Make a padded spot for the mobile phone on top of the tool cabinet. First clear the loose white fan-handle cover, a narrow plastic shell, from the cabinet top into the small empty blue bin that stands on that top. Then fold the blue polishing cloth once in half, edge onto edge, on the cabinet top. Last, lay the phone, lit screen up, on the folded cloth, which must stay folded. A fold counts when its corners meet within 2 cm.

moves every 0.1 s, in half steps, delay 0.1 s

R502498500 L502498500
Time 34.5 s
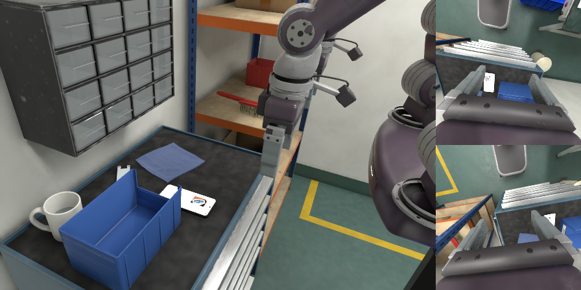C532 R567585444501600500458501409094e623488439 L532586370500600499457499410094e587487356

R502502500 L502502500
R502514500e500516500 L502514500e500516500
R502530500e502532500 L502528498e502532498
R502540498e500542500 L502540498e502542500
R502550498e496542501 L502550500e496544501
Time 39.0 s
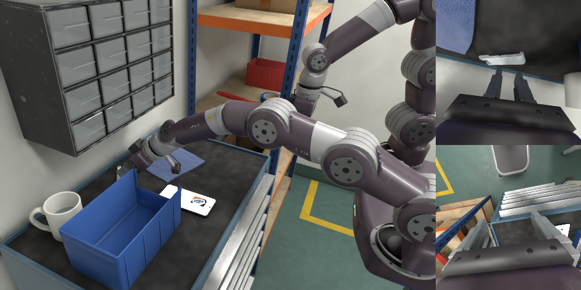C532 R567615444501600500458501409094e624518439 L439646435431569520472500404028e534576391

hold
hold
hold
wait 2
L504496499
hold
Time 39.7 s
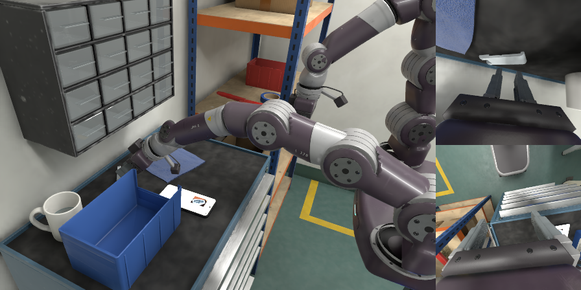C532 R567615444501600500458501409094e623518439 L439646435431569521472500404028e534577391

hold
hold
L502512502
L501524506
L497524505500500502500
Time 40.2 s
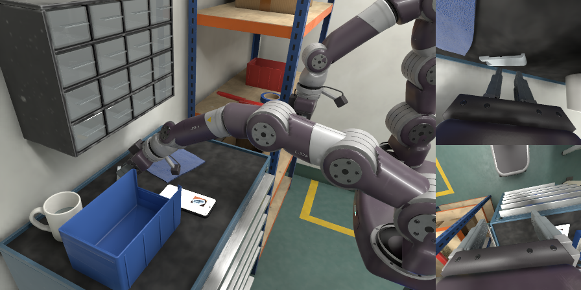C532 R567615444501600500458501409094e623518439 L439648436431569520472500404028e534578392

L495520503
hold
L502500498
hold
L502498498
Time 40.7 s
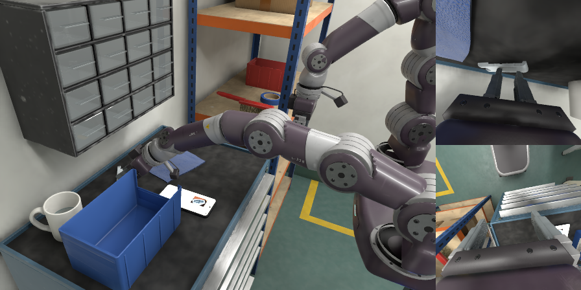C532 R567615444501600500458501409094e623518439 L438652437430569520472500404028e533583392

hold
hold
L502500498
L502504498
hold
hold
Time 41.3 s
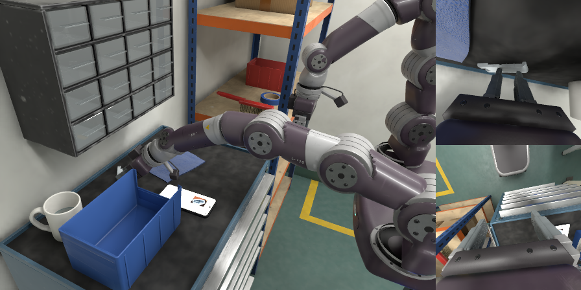C532 R567615444501600500458501409094e623518439 L438652437430569520472500404028e533584392

L504502499
L502504500
hold
hold
L516506491500484498500
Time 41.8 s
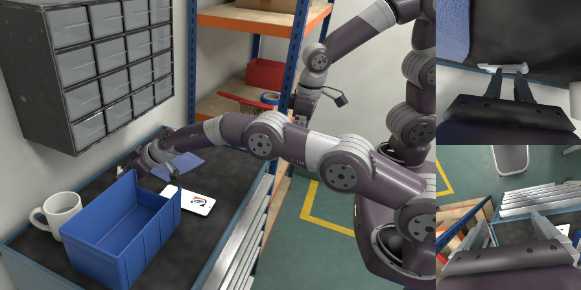C532 R567615444501600500458501409094e623518439 L437652437430568521472500404028e533585393

L528506486500470498500
L531506482498466498500
Re500500500 L531506482498464498500e514494521
L531504482500464498500
L530500484500464498500
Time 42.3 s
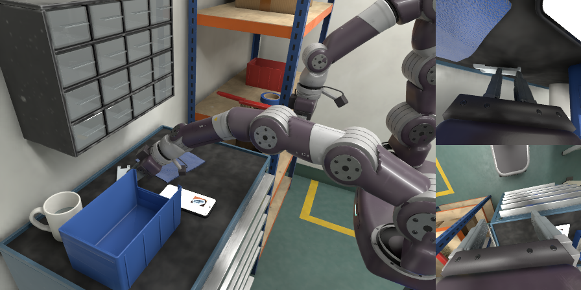C532 R567615444501600500458501409094e623518439 L443653434428569504495500400028e536582397

L533496483500464498500
L533498483500466498500
L527496488500470500500
L523498489498476500500
L514498493498486500500
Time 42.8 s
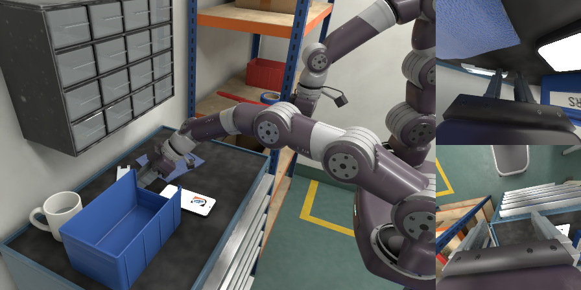C532 R567615444501600500458501409094e623518439 L450653430431570482526501403028e540583401

L507498497500494500500
hold
L503498497
hold
hold
L481480504513500507490
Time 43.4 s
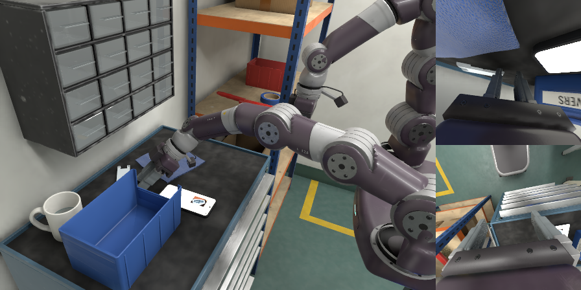C532 R567615444501600500458501409094e623518439 L452653429432570477532500405028e540584402

L459462509526502512483
L449470509531502515500
L443488508535502518489
L443496508535502518500
L443498506535504518500
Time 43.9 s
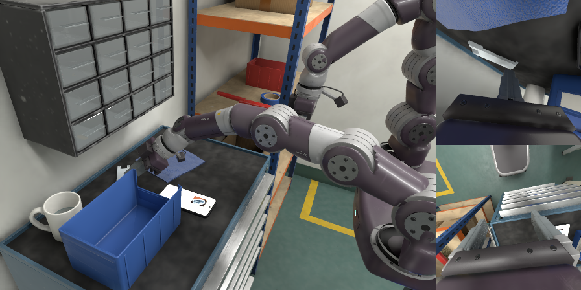C532 R567615444501600500458500409094e623518439 L441648431425566492530524408000e537584398

L447502507531504517500
L456508504528502514500
L473516502516502510500
L491522502
L510516502496506499500
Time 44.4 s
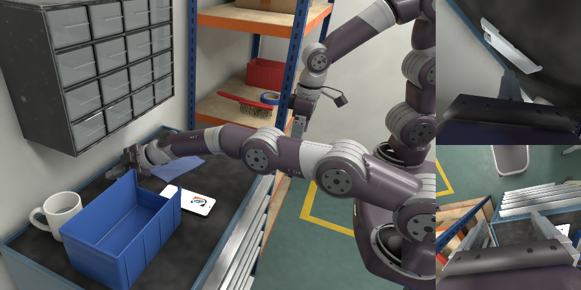C532 R567615444501600500458501409094e624518439 L428651433418556509524549417000e533596394

L526504504489510495500
L532498503485514495500
L534500502485514495500
L533502497485512493500
L532502493487512493500
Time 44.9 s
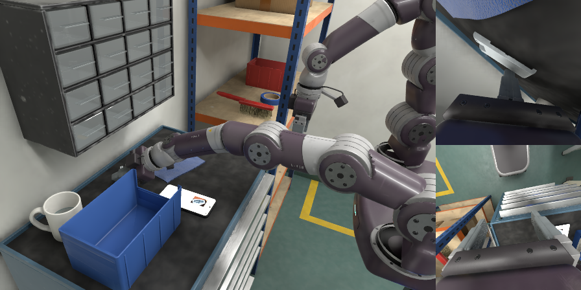C532 R567615444501600500458501409094e623518439 L434653434420559511517541410000e534590394

L526502492489510493500
L522502493491508494500
L513502495495504497500
L507498497
hold
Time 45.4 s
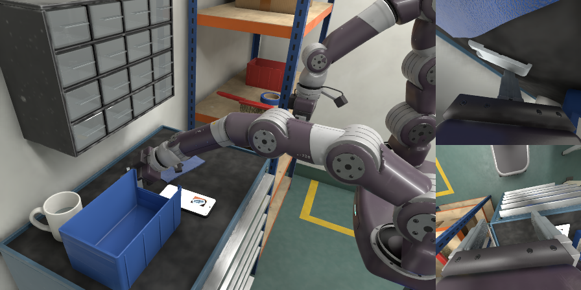C532 R567615444501600500458501409094e623518439 L439654432424564512512531406000e536583393

hold
L504478501496510499510
L506462501490518498519
L510468502489526495500
L515484505485532493511
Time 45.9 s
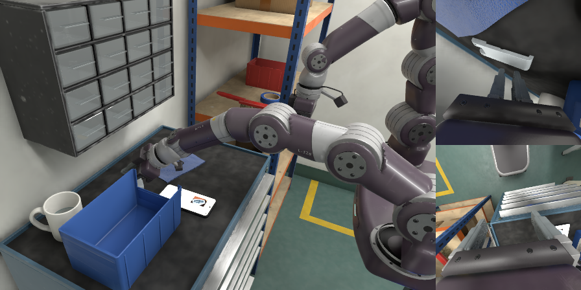C532 R567615444501600500458501409094e623518439 L440650433426565515505528404019e536578392

L515492505485534495500
L518496504485536495512
L518496504483536492500
L518496504483534492512
L519496506485536495500
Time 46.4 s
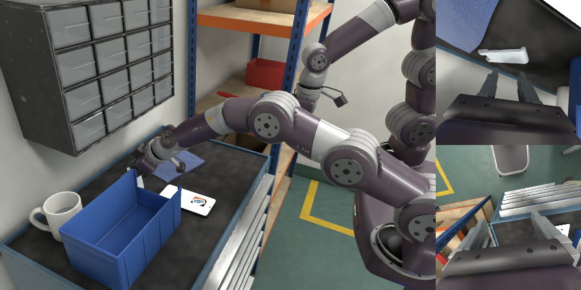C532 R567615444501600500458501409094e623518439 L443647434436572526476514404042e534572389

L519494508485538495511
L519494506485536495500
L518494504485534495508
L516494502487530495500
L512496501491522496500
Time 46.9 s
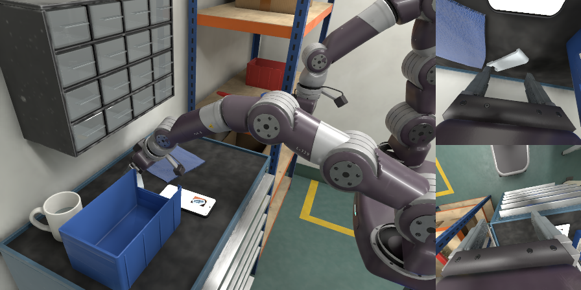C532 R567615444501600500458501409094e623518439 L447647436450580534447502415073e533571387

L508498502495512497500
L504498501498506498500
L502496500500502500500
L502498498
hold
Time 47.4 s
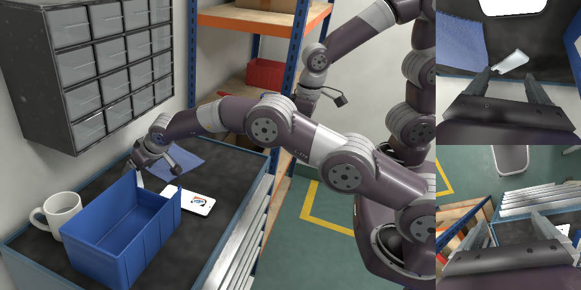C532 R567615444501600500458501409094e623518439 L449646436456583535438500422073e532572387

hold
L497514503
L490532508
L486540509
L488534508
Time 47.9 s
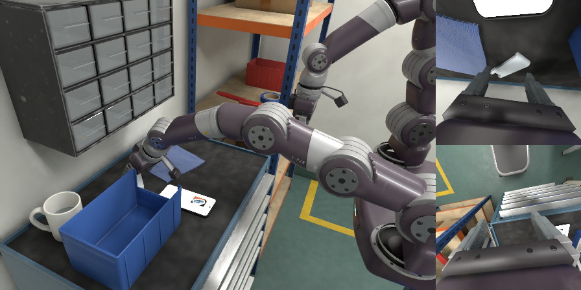C532 R567615444501600500458501409094e623518439 L447651437456583535438500422073e531577387

L495520505
hold
hold
L502498498500500500460
L502498498500500500460
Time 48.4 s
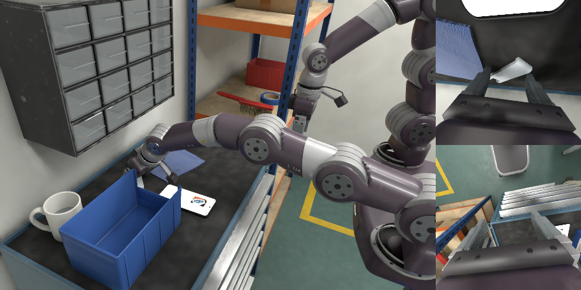C532 R567615444501600500458501409094e624518439 L446655438456583535438500422068e530584388

L502498498500500500478
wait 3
L502498498500500500490
hold
hold
L507466495
L515432489
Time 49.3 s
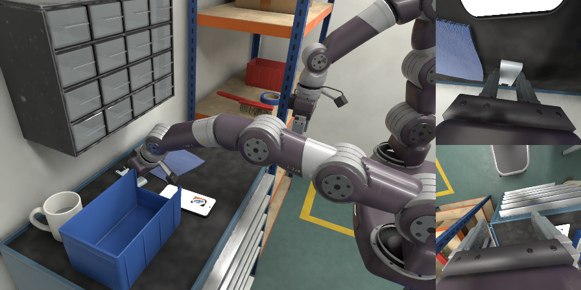C532 R567615444501600500458501409094e623518439 L446655438456583535438500422037e530585388

L533420471497498497500
L550422452493496496500
L560426444493494496500
L562428444493494494500
L560428444494494492500
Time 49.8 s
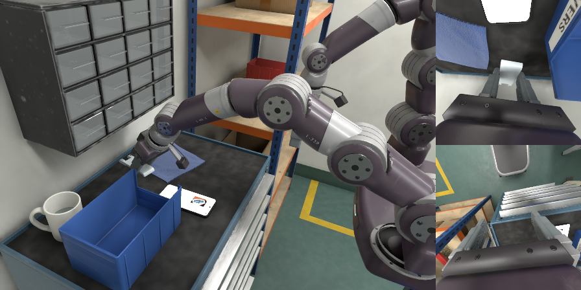C532 R567615444501600500458501409094e623518439 L455636429456584531440498420037e537558383

L556430441494494492500
L553432436491494494500
L549432429489492493500
L533442415486488491500
L515456405482486488500
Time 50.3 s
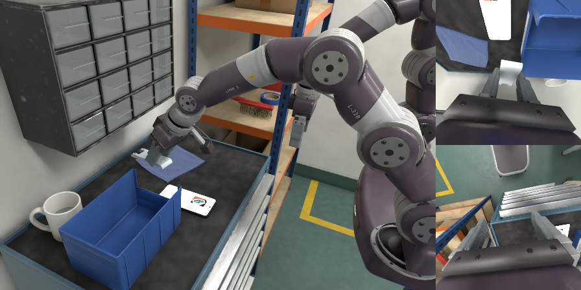C532 R567615444501600500458501409094e623518439 L469617413458588524445496417037e551537374

L492476400481484485500
L474492398481482485500
L469502411482484488500
L474502433485486493500
L488498461491492496500
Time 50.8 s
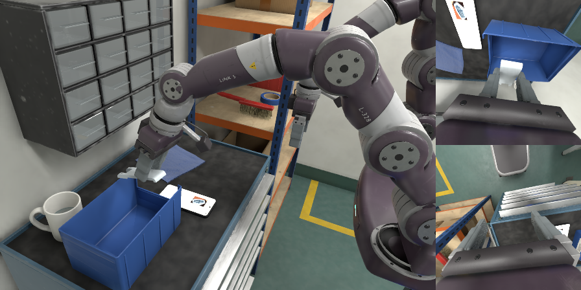C532 R567615444501600500458501409094e623518439 L466612387467594504456489411037e549536367

L498496483494496499500
hold
hold
hold
hold
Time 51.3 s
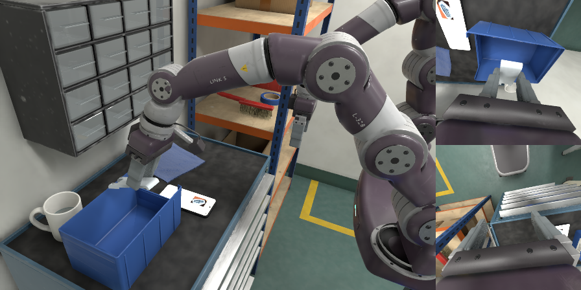C532 R567615444501600500458501409094e623518439 L464612382469595498459485410037e547538366

L500532500
L498566502
L496578501
L498578502
L498574502
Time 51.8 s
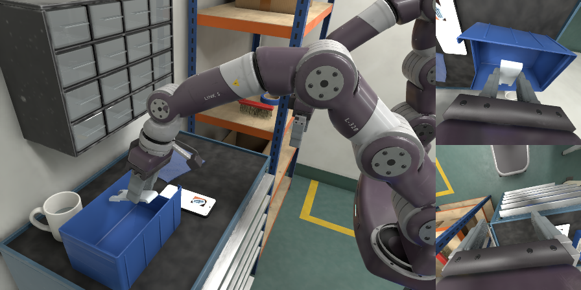C532 R567615444501600500458501409094e623518439 L463624382470595498459485410037e543542367

L500574502
L498566502
L500560502
L500550502
L500538502502500502515
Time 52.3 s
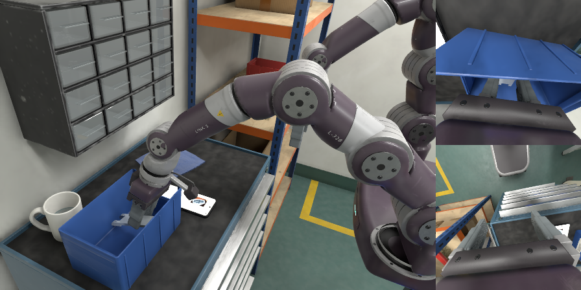C532 R567615444501600500458501409094e623518439 L462644383470595498459485410037e537551369

L502520502
L502504500500500500500
hold
hold
hold
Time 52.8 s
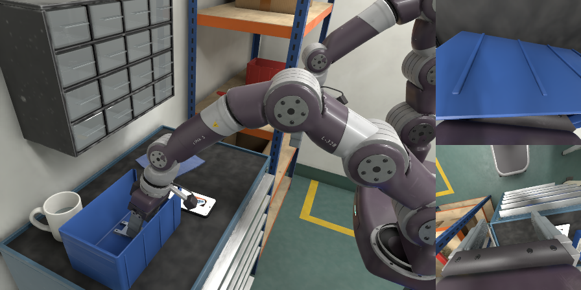C532 R567615444501600500458501409094e623518439 L462649383469595499459486410052e535554369

R521500517 L506454499
R538500533 L509412498
R547498537 L511396498
R549498540 L511394498
R545498539 L511398498
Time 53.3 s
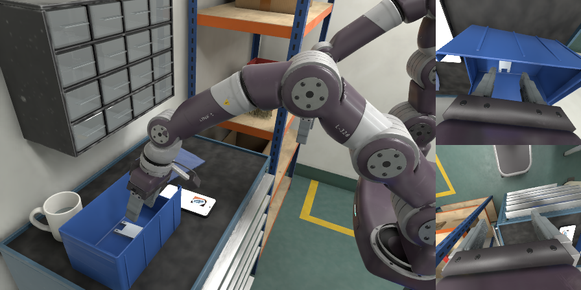C532 R574615450501600500458500409094e628517440 L463632382469595499459486410052e540546368

R543498538 L512404503502502500483
R545500539 L530426523509508504500
R544498541 L549454548516514510489
R547498539 L547488574520518513500
R545500537502500498500 L531512591520518511500
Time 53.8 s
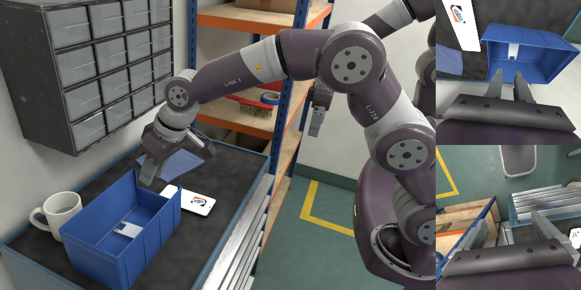C532 R586615461500600499458499409094e636516440 L470613389464593509453490412027e552534366

R525500524 L511528597518514510500
R508500508 L497534598515512507500
L492536599515512507500
L492534599514512509500
L491534596514512509500
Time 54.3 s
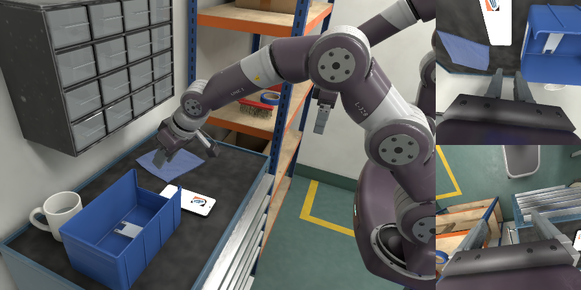C532 R590616465501600500458500409094e639516439 L471622416459587527443498418027e551537374

L487538593515512507500
L480546588515510507500
L471554582512510509500
L463558572512510509500
L459560563511508507500
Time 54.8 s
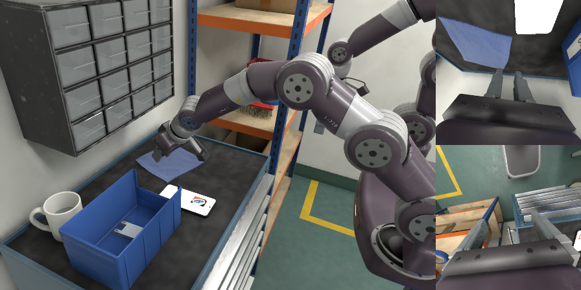C532 R590616465501600500458501409094e639516439 L465635439457581540435503424027e544551385

L464552551509506506500
L473540539509506506500
L485522523
L496508509
hold
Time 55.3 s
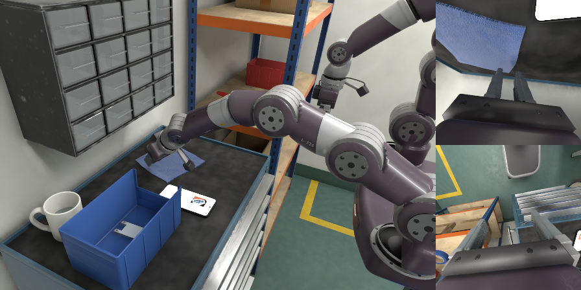C532 R590616465501600500458501409094e639516439 L457646450456577546432505427027e536569391

hold
L500498498
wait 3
R502498498
R502496498
hold
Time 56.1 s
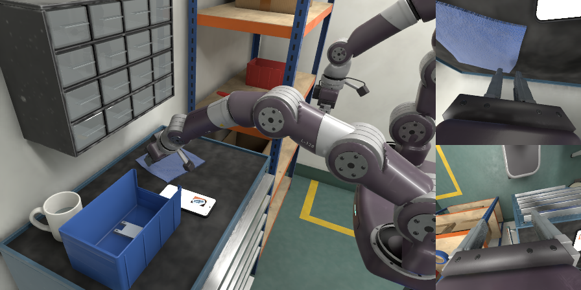C532 R590616465501600500458501409094e639516439 L457646450456576547432505427027e536570391

R502498498
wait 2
L498520500500498500500
L494542501
L491544504
L491532504
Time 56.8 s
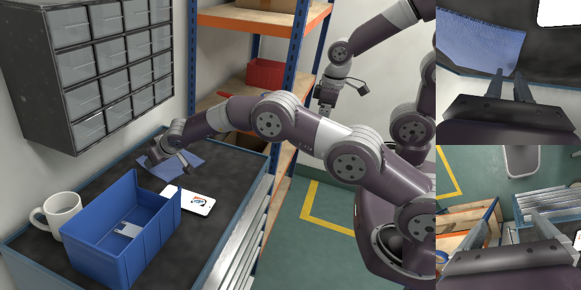C532 R591615465501600500458500409094e639516439 L457651450456577546432505427027e535574392

L497516503
L502504500
hold
hold
L502504498500500500490
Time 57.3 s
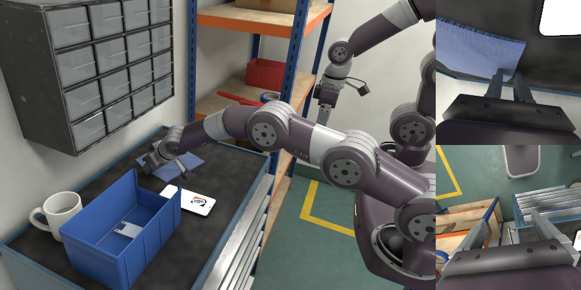C532 R591615465501600500458501409094e639516439 L455655451455576547432505426026e534579392

L502504498500500500490
L502504498500500500492
L502504498498500498492
hold
L503506497500500500495
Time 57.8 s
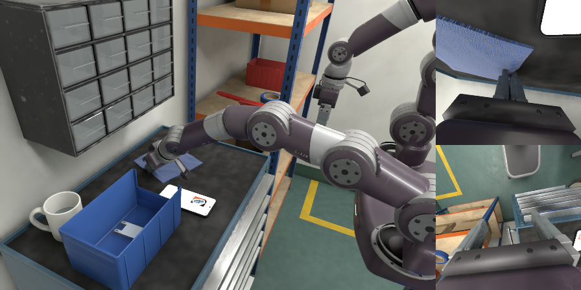C532 R591615465501600500458500409094e639516439 L455655451455576547432505426007e534579392

hold
hold
L504502499496500501500
L509486504488498508500
L516466510478498516500
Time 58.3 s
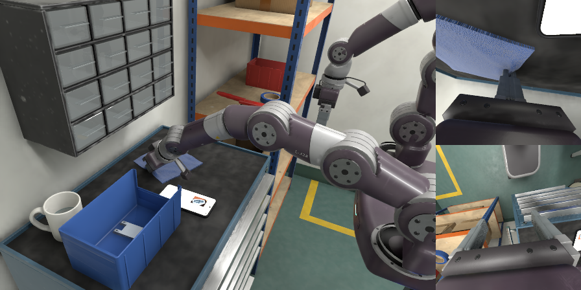C532 R591615465501600500458501409094e639516439 L455655452455576546432504426003e534578393

L521450515474498523500
L524448520474498525500
L527454527474500523500
L530462531474500523500
L531470534476498523500
